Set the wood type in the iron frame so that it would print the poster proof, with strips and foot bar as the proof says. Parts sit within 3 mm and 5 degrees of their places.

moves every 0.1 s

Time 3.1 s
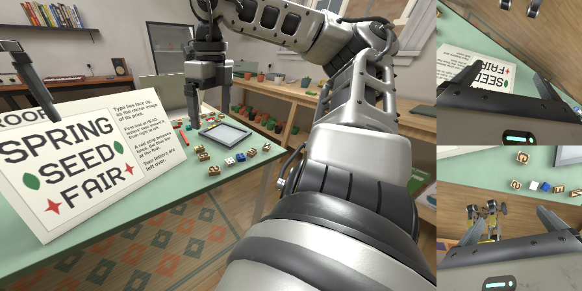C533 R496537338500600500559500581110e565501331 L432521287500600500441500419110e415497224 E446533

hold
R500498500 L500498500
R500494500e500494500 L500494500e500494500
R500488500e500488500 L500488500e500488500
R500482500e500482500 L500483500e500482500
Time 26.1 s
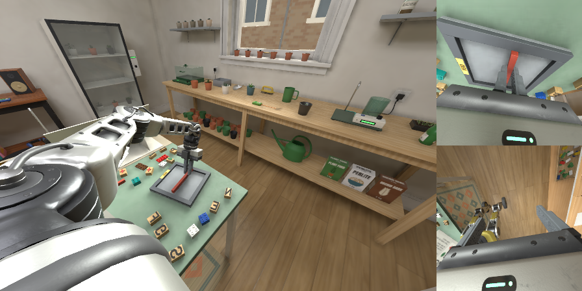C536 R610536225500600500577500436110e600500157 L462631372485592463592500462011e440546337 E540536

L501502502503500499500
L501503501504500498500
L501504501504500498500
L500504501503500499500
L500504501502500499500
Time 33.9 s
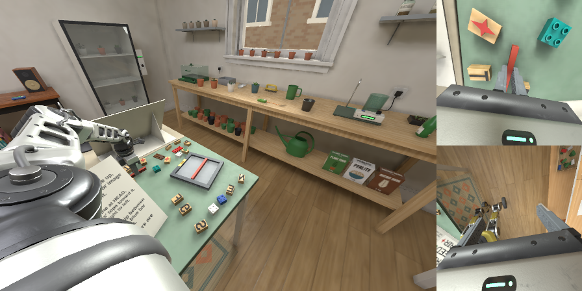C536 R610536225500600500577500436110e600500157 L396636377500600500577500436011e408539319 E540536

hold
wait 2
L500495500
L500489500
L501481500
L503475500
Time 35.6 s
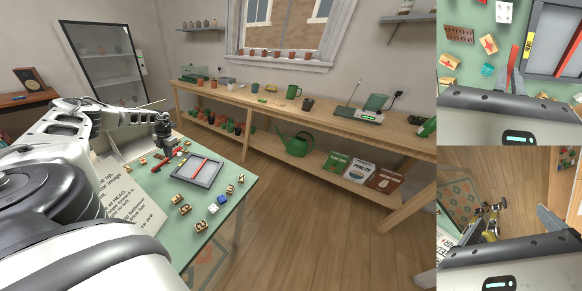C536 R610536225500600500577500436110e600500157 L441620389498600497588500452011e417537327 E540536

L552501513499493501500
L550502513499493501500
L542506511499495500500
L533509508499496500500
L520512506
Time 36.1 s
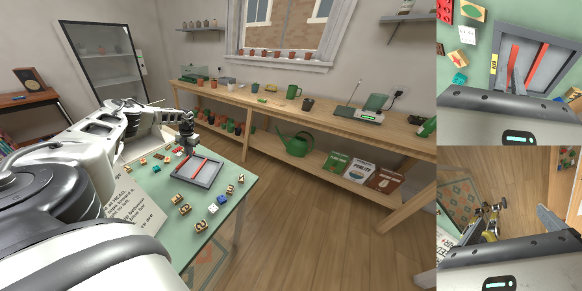C536 R610536225500600500577500436110e600500157 L462623395498600494592500461011e436541336 E540536

L510514503
L504511501
L501507500
L500503501
hold
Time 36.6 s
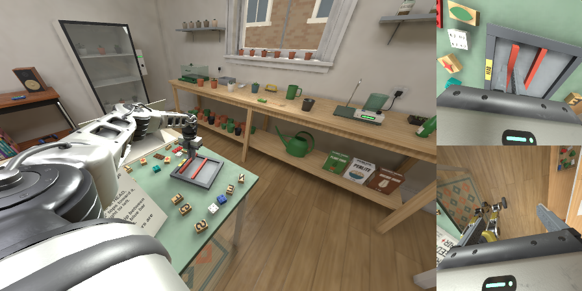C536 R610536225500600500577500436110e600500157 L465627396498600494592500461011e441544337 E540536

hold
hold
L499500500500499500500
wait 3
L500505499
L500510499500499500500
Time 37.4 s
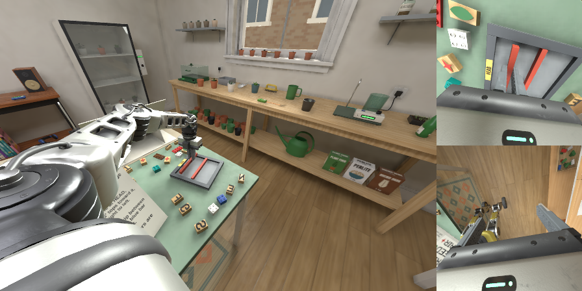C536 R610536225500600500577500436110e600500157 L464628396498600494593500462011e441545337 E540536

L500509500
L501505501
L502503502
L503502504
L502502504502500500500
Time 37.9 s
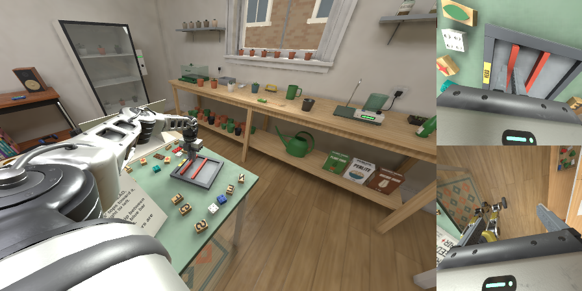C536 R610536225500600500577500436110e600500157 L465631396498600494593500463011e444547337 E540536

L501502502503500499500
L500502501504500498500
L500503501504500498500
L500504501503500499500
L500505500
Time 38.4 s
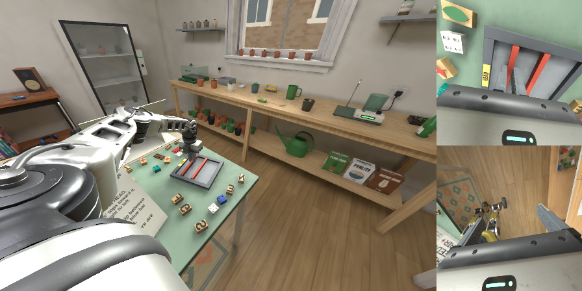C536 R610536225500600500577500436110e600500157 L465632396500600499593500463011e441546337 E540536

hold
hold
hold
L499502500501500499514
L499502500501500500506
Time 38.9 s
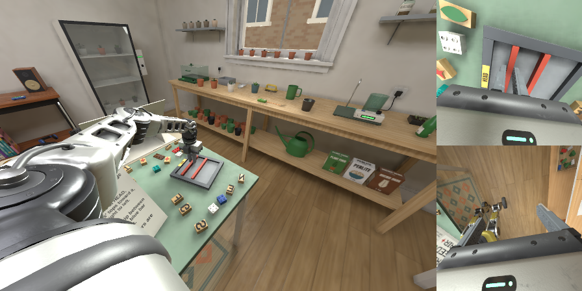C536 R610536225500600500577500436110e600500157 L465633396500600500593500462025e440547337 E540536

hold
hold
L500496500
L500492500
L499485499
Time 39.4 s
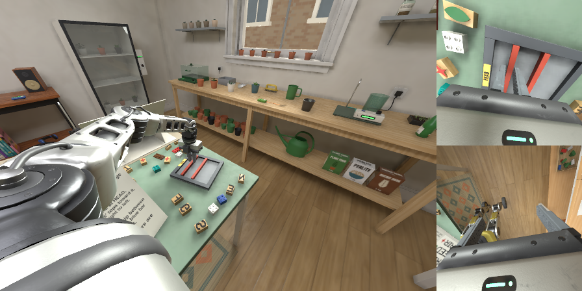C536 R610536225500600500577500436110e600500157 L465631396499600500593501463017e440546336 E540536

L497478497
L490476493500501499500
L482478486500502499500
L472484478500503500505
L463491471499504500500
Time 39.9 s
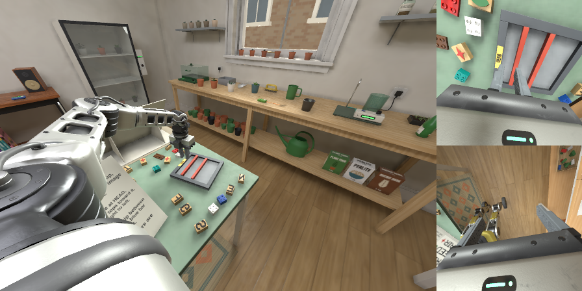C536 R610536225500600500577500436110e600500157 L455621389500600501591500459022e425539332 E540536

L457497466499505500500
L456499465499506500500
L456500465500506500500
L455500465500505500500
L454500465499505500504
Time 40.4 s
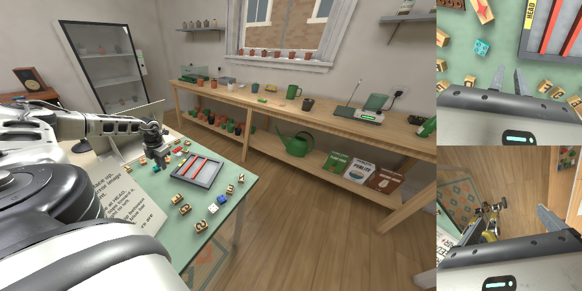C536 R610536225500600500577500436110e600500157 L432620370500600501587500450022e403535314 E540536

Re500500499 L454500466499505500500e471497460
L454500466500505500506e473499457
L455500465500506500500
L454500464499506500508
L455500465499505500500
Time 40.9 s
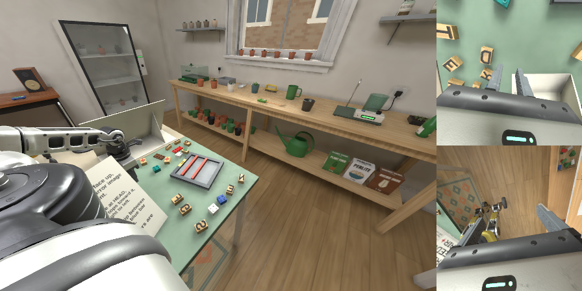C536 R610536225500600500577500436110e600500157 L407620351500600500581500442030e390533292 E540536

L455501465500505500503e488496461
L455501465500505500500e490499459
L456501466500505500500
L458502467500505500500
L463505471499505500504
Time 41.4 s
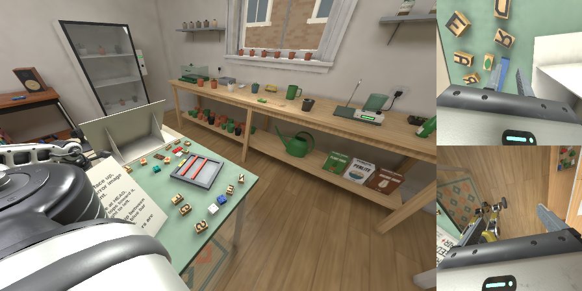C536 R610536225500600500577500436110e600500157 L386621335500600500576500435031e385531272 E540536

L471509477e499502482
L480513485500502501500e499508491
L490516492
L496515498500501500500
L499511500
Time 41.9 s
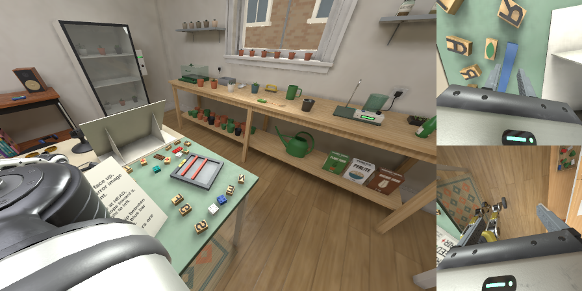C536 R610536225500600500577500436110e600500157 L377629327500600500573500432035e385534267 E540536

L500506501
hold
hold
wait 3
L498503499500500500503
L496506499
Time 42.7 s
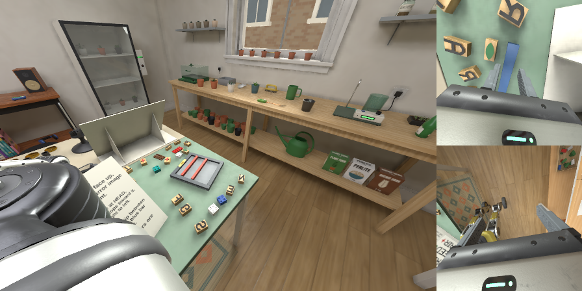C536 R610536225500600500577500436110e600500157 L377630327500600500573500432038e385534268 E540536

L497507500500500500495
L499506500
L500508500
L500509500
L500509500
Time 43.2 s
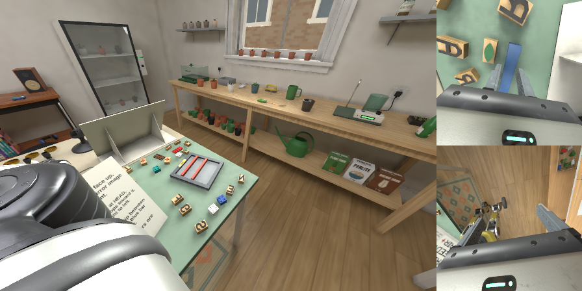C536 R610536225500600500577500436110e600500157 L376635327500600500573500432033e385536270 E540536

L500507500
hold
hold
hold
L500500500500500500467
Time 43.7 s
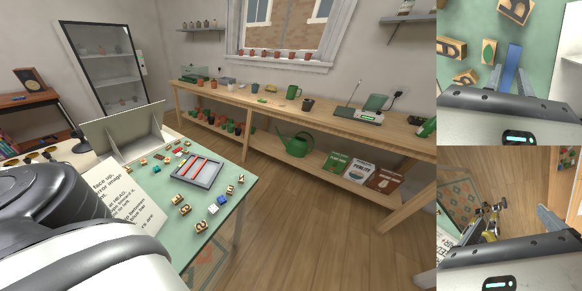C536 R610536225500600500577500436110e600500157 L376636327500600500573500432031e385537271 E540536

hold
hold
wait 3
L499495500
L499490500
L500482500e499493492
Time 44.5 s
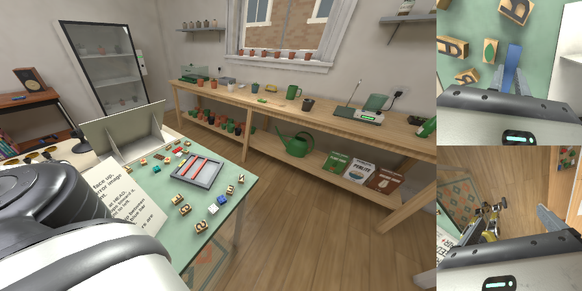C536 R610536225500600500577500436110e600500157 L376634327500600500573500432023e385536270 E540536

L503475502500502500500e499491491
L508473507500507500500
L515476514500513500500
L525484522499520500500
L533491529499526501500e502500524
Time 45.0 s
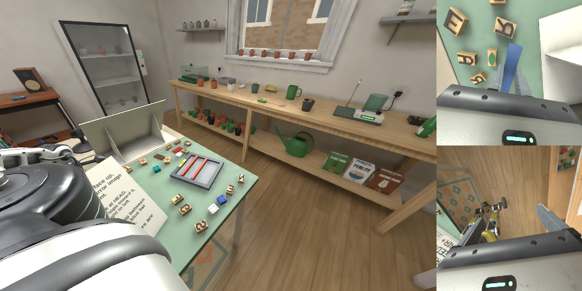C536 R610536225500600500577500436110e600500157 L382622333500600500560500420023e385531271 E540536

L538497533500531501500e504504532
L540499536500533500500e506505536
L541499536500534500500e509504539
L541499537500534501500e511505540
L540500536500534501500e514506539
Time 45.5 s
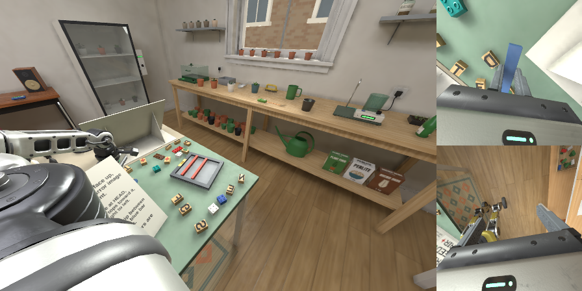C536 R610536225500600500577500436110e600500157 L403620352498600500503500400023e389533289 E540536

L540499537501534501500
L541500534501534501500
L543500530500533501500
L546500524500533500500
L549500517501534500500
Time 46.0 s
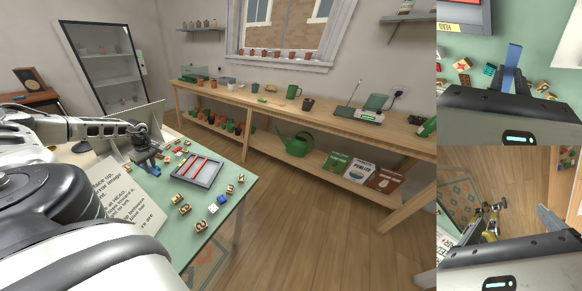C536 R610536225500600500577500436110e600500157 L426620369497600501444500417023e399534309 E540536

L552500509501534500500
L554500504501534500500
L555500501501534500500
L555500500501534500500
L556500501501533500500e527500525
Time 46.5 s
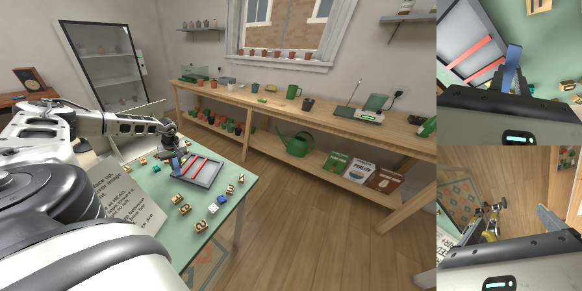C536 R610536225500600500577500436110e600500157 L454620371499600504406500467023e410536321 E540536

L556500502501533500500
L555499502501533500500
L552502500501532500500
L544505501501527500500
L534508501500521500500
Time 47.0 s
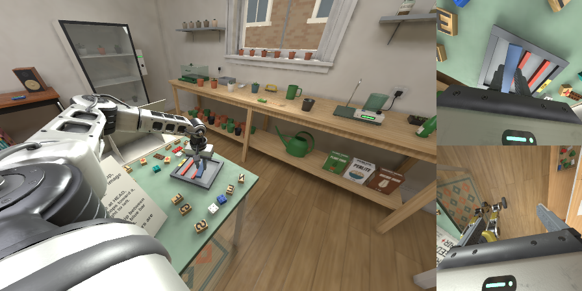C536 R610536225500600500577500436110e600500157 L482622372501600506403500524023e427537332 E540536

L521511501500514499500
L511512500500507499500
L504511500
L502507500501501500500
L500504500
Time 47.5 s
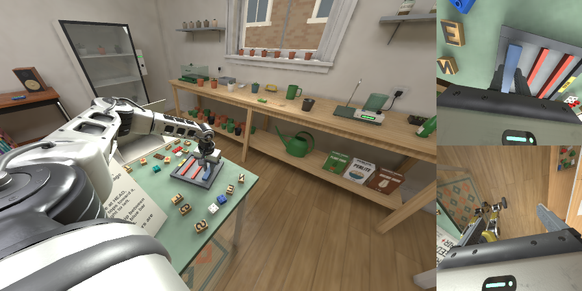C536 R610536225500600500577500436110e600500157 L489627372503600506407500538023e433540335 E540536

L500501500500500500500
hold
hold
hold
L500504500
L499508500
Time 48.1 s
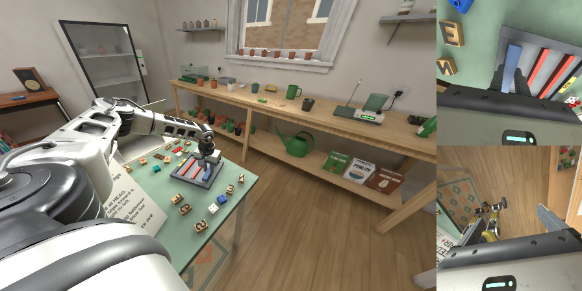C536 R610536225500600500577500436110e600500157 L489628373503600506407500538023e433540335 E540536

L499508499
L499505498
L499503497
L498501496
L499501497499500501500
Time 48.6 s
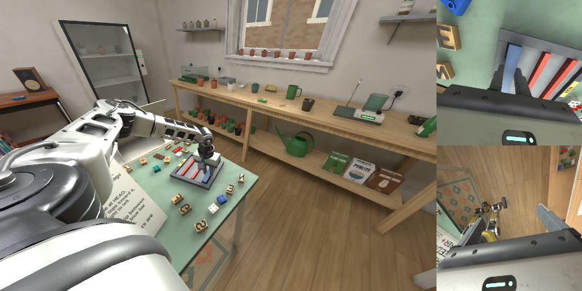C536 R610536225500600500577500436110e600500157 L488630371503600506407500538023e433541335 E540536

L500501499497500501500
L501503499496500502500
L501504499496500502500
L501504499497500501500
L500503500
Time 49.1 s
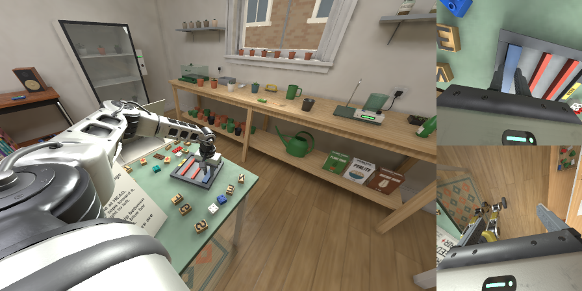C536 R610536225500600500577500436110e600500157 L488632371500600500407500538023e436542336 E540536

L500502500
hold
hold
L500500500500500500514
L500500500500500500506
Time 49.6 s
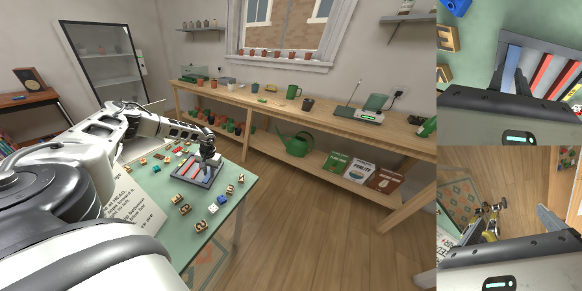C536 R610536225500600500577500436110e600500157 L488632371500600500407500538037e436542336 E540536

L500499500
L500495501
L499489501
L497482500500497500500
L493477500500493500500
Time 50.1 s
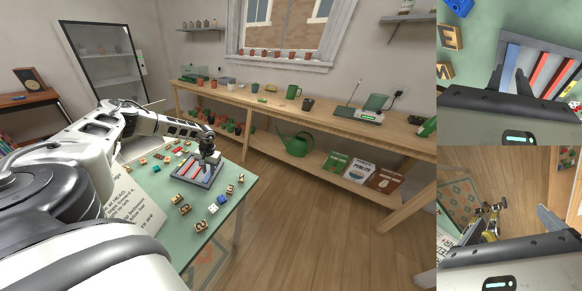C536 R610536225500600500577500436110e600500157 L488628371500600500407500536029e434540335 E540536

L484478499500484500500
L476482498500475500505
L466490498499465500500e473491488
L459496498499458500504
L455499498500454500500
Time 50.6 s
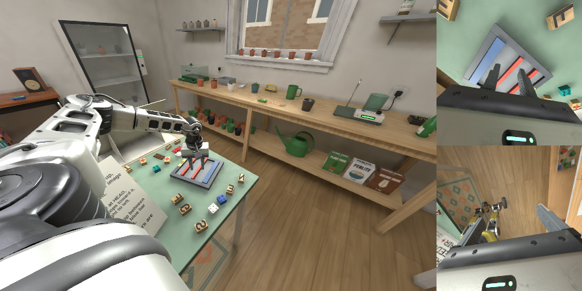C536 R610536225500600500577500436110e600500157 L473620371500600500401500486038e421536330 E540536

L453500497500453501504
L453500497500453500500
L454499497500453500504
L454499497500453500500
L454500497500453500504
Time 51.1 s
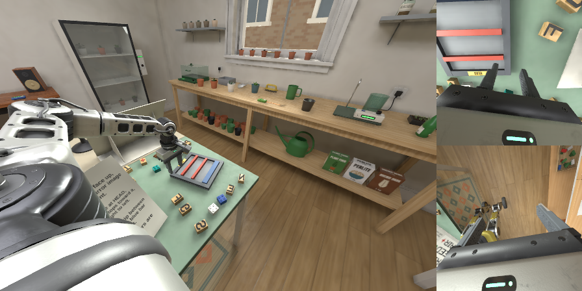C536 R610536225500600500577500436110e600500157 L449620369500600500447500415046e406536318 E540536

L454500497500453500500
L455501496500453500504
L455501493500453500500
Re500500499 L456501489499453500500e483499476
L457500485500453500500e483500474
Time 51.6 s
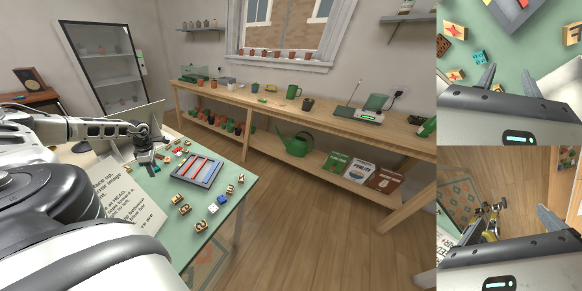C536 R610536225500600500577500436110e600500157 L424620365500600500531500405054e397534306 E540536

L458501483500453500500e484499473
L457501480500453501500e486498473
L458500480500453500500e487498473
L459500480500453500500e489497474
L459500479499453500500e492497476
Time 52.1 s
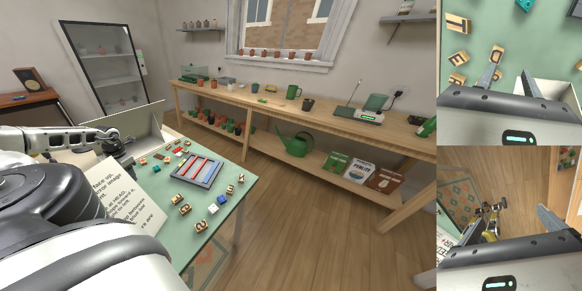C536 R610536225500600500577500436110e600500157 L402621355500600500593500463054e389534292 E540536

L459500479499454500500e492497476
L459499479500454500500e493499476
L460500479500454501500
L462502479500455501500
L467505483500462500500
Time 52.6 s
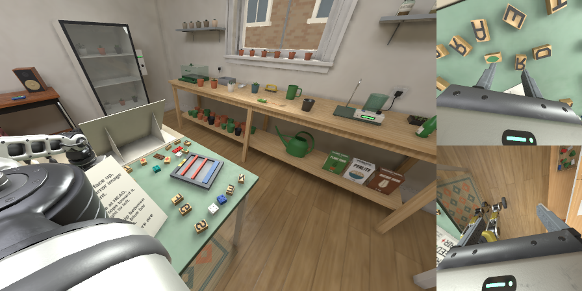C536 R610536225500600500577500436110e600500157 L381621344500600500589500546054e386532280 E540536

L474509487500471500500e498504492
L484513493500482500500
L491514497500490500500
L497512499
L500508499
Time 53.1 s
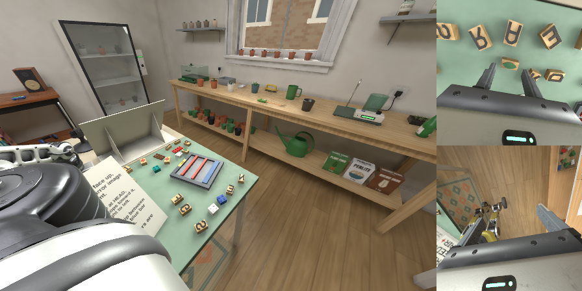C536 R610536225500600500577500436110e600500157 L372626340500600500570500571054e386535279 E540536

L500504500
hold
hold
hold
hold
L500506500500499500497
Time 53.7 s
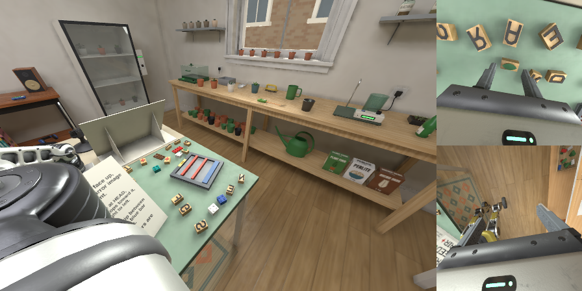C536 R610536225500600500577500436110e600500157 L373628340500600500570500571054e386535280 E540536

L501511500
L501512501500500500507
L501511501
L500509500
L500506500
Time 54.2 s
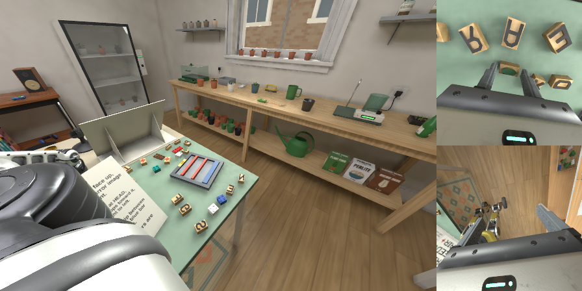C536 R610536225500600500577500436110e600500157 L373634340500600500570500571051e387537283 E540536

L500503500
hold
hold
L500500500500500500460
L500500500500500500460
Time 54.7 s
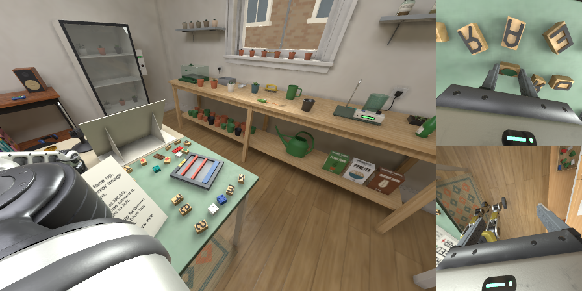C536 R610536225500600500577500436110e600500157 L373634340500600500570500571041e387537283 E540536

L500500500500500500490
L500500500500500500490
L500500500500500500490
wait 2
L500495500
L500489500
L502481500500501501500e497494491
L506475502500502500500
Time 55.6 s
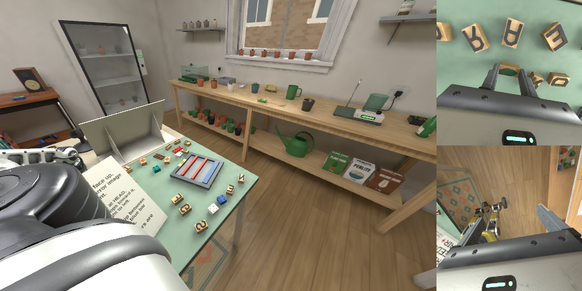C536 R610535225500600500577500436110e600500157 L373629340500600500570500571041e386535281 E540536

L515475505500505500500
L525479508499509500500
L537487513499514500500
L546494516500518500500
L551498518500519500500e504501518
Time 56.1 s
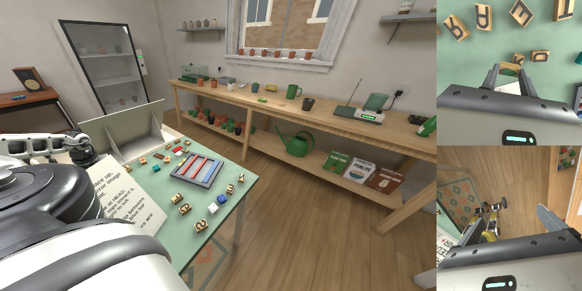C536 R610535225500600500577500436110e599499157 L388620345499600500583501556041e387530282 E540536

L554499519500520499500e506504522
L555500519500520499500e508504526
L554501518500520500500e510504528
L554499519500520500500e513504531
L555500519500521499500e516505534
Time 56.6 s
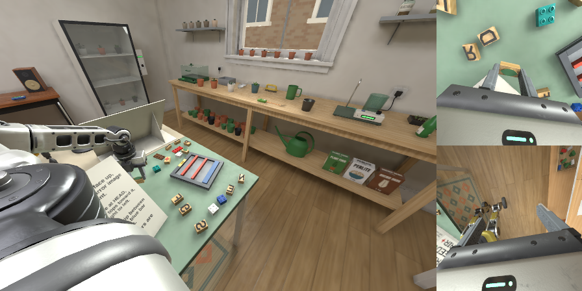C536 R610536225500600500577500436110e600500157 L417620355499600500598501522041e392533297 E540536

L555501519500521499500
L554501519500520500500
L554500519500520500500
L553500519500520500500
L550502517500519500500
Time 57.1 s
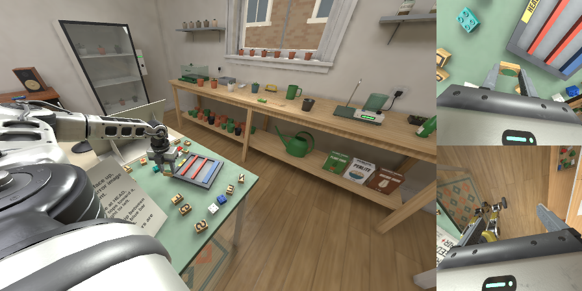C536 R610536225500600500577500436110e600500157 L446621366500600499599500484041e404535316 E540536

L546503516501517499500
L536506512501513499500
L525508509500509500500
L513508505500505500500
L505506502
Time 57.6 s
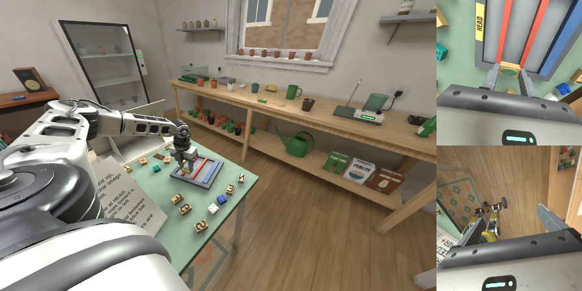C536 R610536225500600500577500436110e600500157 L463624372500600500593500463041e416538326 E540536

hold
hold
hold
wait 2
L500505501
L500510502499501500500
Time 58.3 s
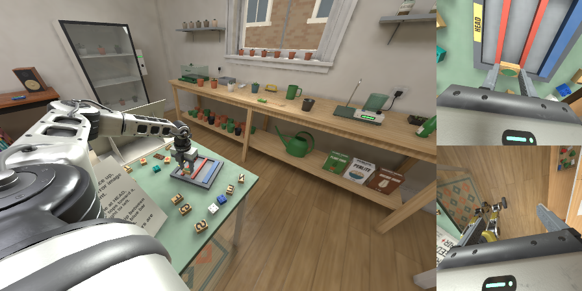C536 R610536225500600500577500436110e600500157 L463625372500600500593500463041e417538327 E540536

L500513501
L500512499e507500505
L499509498e504499503
L500505499
hold
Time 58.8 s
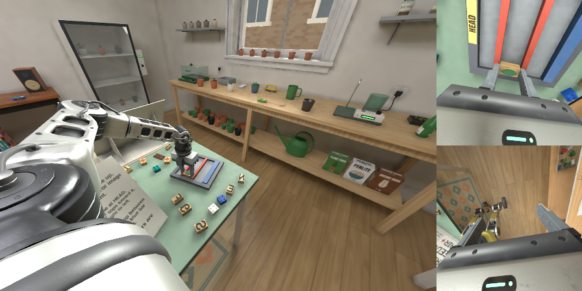C536 R610536225500600500577500436110e600500157 L463631372500600499592500462041e419539328 E540536

L500501500
hold
hold
hold
L500500500500500501514
L500500500500500501504
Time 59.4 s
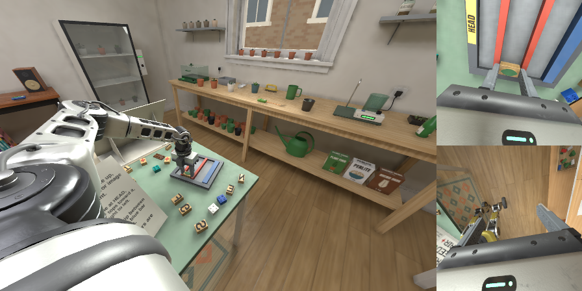C536 R610536225500600500577500436110e600500157 L463631372500600499592500462054e419539328 E540536

L500497500500500500500
L500493500
L497487499500502500500
L494481499500506500500
L484480498500513500500
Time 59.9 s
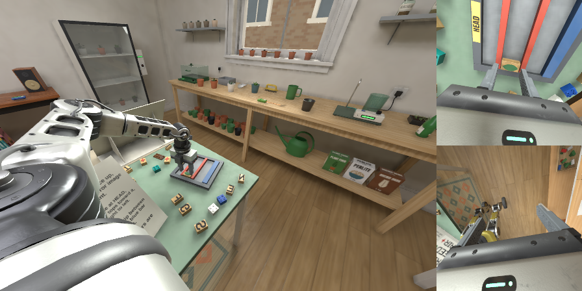C536 R610536225500600500577500436110e600500157 L462626371499600499591500458045e417538327 E540536

L473483496500522500500
L460488495500531500505
L451494494500539500500
L445499492500543500500
L443501492500545500500
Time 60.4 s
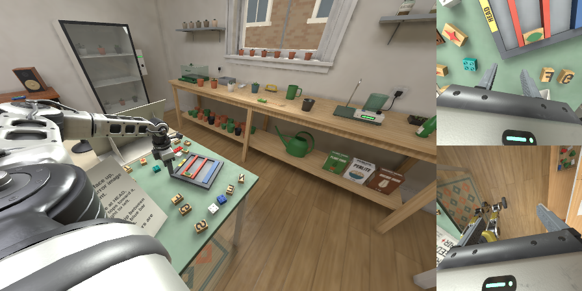C536 R610536225500600500577500436110e600500157 L440621368499600500552500415050e403535315 E540536

L443500492500545500500
L444500492499546500500
L445500492500546500500e484498477
L446500492500545500505e486500478
L451503492500540500504e489500483
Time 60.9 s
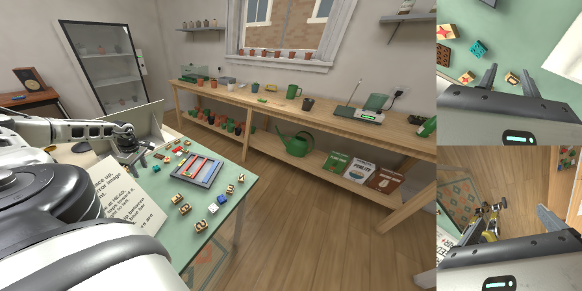C536 R610535225500600500577500436110e600500157 L410620364500600500472500404053e394533301 E540536

L460507494499533500500e495500492
L472511496500523500500e498501498
L484514498500514500500e501502503
L492513499500507501500e502503505
L497510500
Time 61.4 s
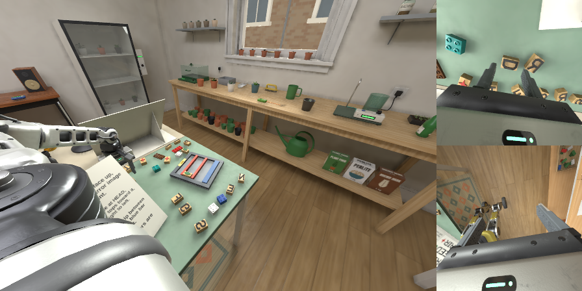C536 R610535225500600500577500436110e600500157 L397625362500600500439500421054e393533300 E540536

L499506500500500500500
hold
hold
hold
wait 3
L501506499500500500497
